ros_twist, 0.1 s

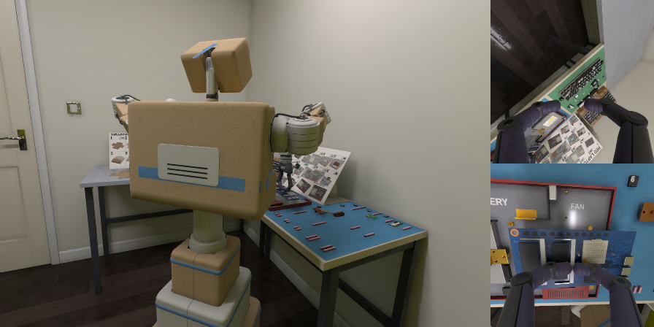R 453 -180 62, -5 -3 -100, -71 -70 5, 0, tips 0 -8 130, 0 8 131. L 491 316 213, 62 -17 -77, 77 31 56, 32, tips 0 25 130, 0 -24 130. Base. Camera -626 -338 400, 93 32 -19, 33 -94 4

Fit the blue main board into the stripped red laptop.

right_twist: {linear: {x: 0.087, y: 0.065, z: -0.028}, angular: {x: 0.00, y: 0.00, z: 0.00}}
right_gripper: {position: 0.000}
right_thumb: {thumb_x: 0.000, thumb_y: 0.000, thumb_z: 0.000}
right_index: {index_x: 0.000, index_y: 0.000, index_z: 0.000}
left_twist: {linear: {x: 0.000, y: 0.000, z: 0.000}, angular: {x: 0.00, y: 0.00, z: 0.00}}
left_gripper: {position: 0.032}
left_thumb: {thumb_x: 0.000, thumb_y: 0.000, thumb_z: 0.000}
left_index: {index_x: 0.000, index_y: 0.000, index_z: 0.000}
cmd_vel: {linear: {x: 0.000, y: 0.000}, angular: {z: 0.00}}
